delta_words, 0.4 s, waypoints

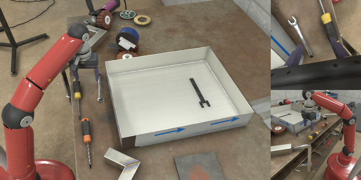R -202 745 738, -1 100 0, -100 -1 -1, 74. Camera 1669, 0 74 67, 100 0 0

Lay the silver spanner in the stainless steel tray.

R right 11 down 2 away 7 ccw 7
